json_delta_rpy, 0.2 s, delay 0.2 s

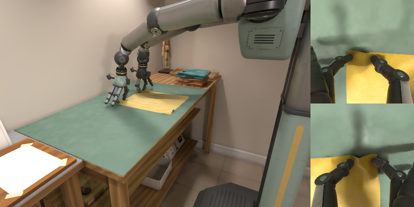R 712 -121 838, 11 0 -99, 0 -100 0, 33, tips 0 -26 145, 23 102 129, 0 25 146, -23 103 129. L 712 91 838, 11 0 -99, 0 -100 0, 35, tips 0 26 145, 23 -98 133, 0 -27 147, -23 -100 131. Base. Camera 42 884 1207, 46 -81 -36, -87 -49 -1

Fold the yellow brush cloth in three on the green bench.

{"right": {"position": {"x": 0.5, "y": 1.9, "z": 0.0}, "grip": 0.18, "thumb": {"thumb_x": 0.0, "thumb_y": 2.4, "thumb_z": 0.8}, "middle": {"middle_x": 0.0, "middle_y": -1.7, "middle_z": 0.9}}, "left": {"position": {"x": 0.4, "y": -2.3, "z": 0.9}, "grip": 0.16, "thumb": {"thumb_x": 0.0, "thumb_y": -3.5, "thumb_z": -0.2}, "middle": {"middle_x": 0.0, "middle_y": 2.4, "middle_z": -0.1}}}
